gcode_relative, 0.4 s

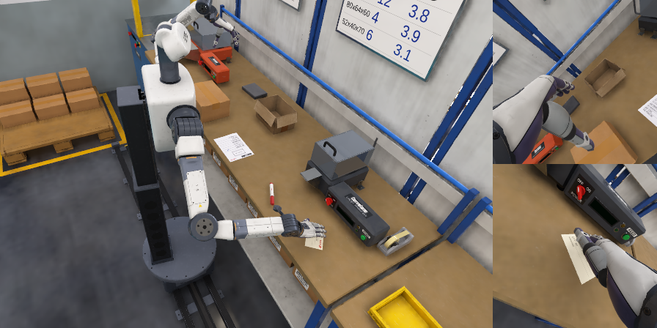R 486 -496 873, 6 2 -100, 98 21 6, 28, tips 56 104 75, 27 140 101, 5 153 102, -18 145 98, -40 122 86. L 382 405 1347, 0 0 -100, -100 0 0, 96, tips 15 12 123, 21 -106 124, 4 -106 125, -13 -107 122, -28 -104 102. Base. Camera -56 -1154 2055, 26 67 -69, 95 -31 6

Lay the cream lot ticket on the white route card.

T1 G91 G1 X-8.8 Y-2.3 Z-44.8 A1.3 B-7.4 C-0.3 S28.3
